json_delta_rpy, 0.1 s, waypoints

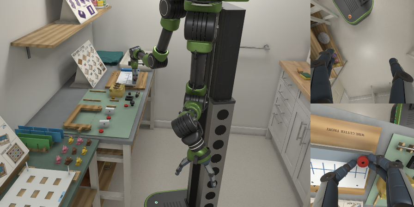R 223 -763 85, 1 4 -100, -1 100 4, 26, tips 0 -22 146, 12 22 147, -12 21 147. L 137 486 168, 0 -6 -100, -78 62 -4, 126, tips 0 75 145, 12 -74 147, -12 -74 147. Base. Camera 482 1324 949, -18 -87 -46, -98 19 3

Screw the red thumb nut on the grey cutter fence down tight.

{"right": {"position": {"x": -0.9, "y": -1.0, "z": 0.1}, "rotation": {"roll": 0.0, "pitch": 0.1, "yaw": -0.1}, "grip": 0.05, "thumb": {"thumb_x": 0.0, "thumb_y": 3.5, "thumb_z": 0.1}, "index": {"index_x": 0.0, "index_y": -3.4, "index_z": 0.1}, "middle": {"middle_x": 0.0, "middle_y": -4.0, "middle_z": -0.6}}, "left": {"position": {"x": -0.1, "y": -0.1, "z": 0.1}, "rotation": {"roll": -0.1, "pitch": 0.0, "yaw": 0.0}}, "base": {"forward": 0.0, "left": 0.2, "turn_left": 0.0}}
